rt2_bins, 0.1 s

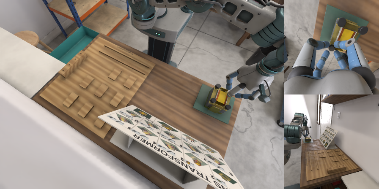R 325 549 95, 0 0 -100, -42 -91 0, 26, tips 0 -22 158, 23 0 157, 0 23 158, -23 0 157. Base. Camera 758 335 617, -37 -21 -91, -51 86 1

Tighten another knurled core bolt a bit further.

0 128 128 128 128 128 128 228 128 130 128 126 128 128 128 126 128 130 128 128 128 128 128
